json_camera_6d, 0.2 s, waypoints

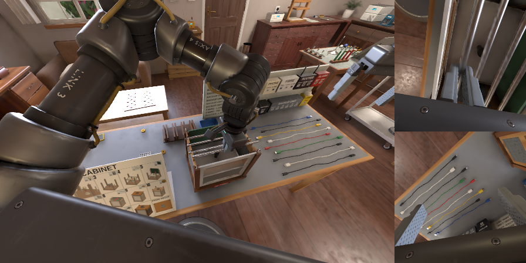R 450 -94 368, 0 64 77, -98 -16 13, 110. L 110 64 498, 0 64 77, -26 -74 62, 9. Base. Head 12 50. Camera 1455, 0 -64 -77
{"right": {"position": [0.450, -0.094, 0.368], "rotation": [-0.206, 0.750, -0.628, -0.979, -0.158, 0.132], "gripper": 0.110}, "left": {"position": [0.110, 0.064, 0.498], "rotation": [-0.965, 0.200, -0.168, -0.261, -0.742, 0.618], "gripper": 0.009}, "base": [0.000, 0.000, 0.000], "head": [0.207, 0.874]}

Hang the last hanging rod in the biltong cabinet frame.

{"right": {"position": [0.450, -0.094, 0.368], "rotation": [-0.206, 0.750, -0.628, -0.979, -0.158, 0.132], "gripper": 0.110}, "left": {"position": [0.105, 0.073, 0.509], "rotation": [-0.965, 0.201, -0.168, -0.261, -0.742, 0.617], "gripper": 0.000}, "base": [0.000, 0.000, 0.000], "head": [0.206, 0.874]}
